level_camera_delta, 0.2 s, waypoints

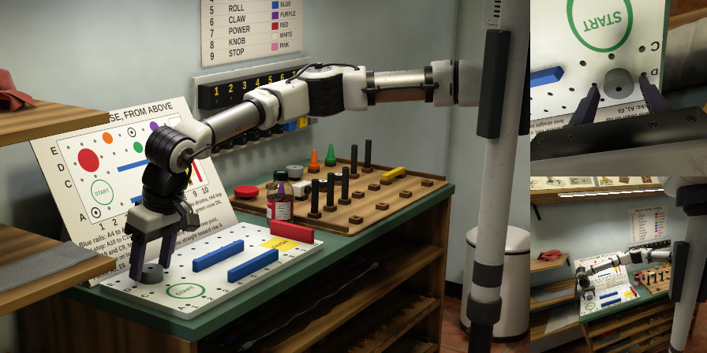R -195 529 1309, -20 97 14, -58 0 -81, 62. Base. Camera 568, 0 27 96, 100 -1 0

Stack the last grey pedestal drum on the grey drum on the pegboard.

R507465516500500500500
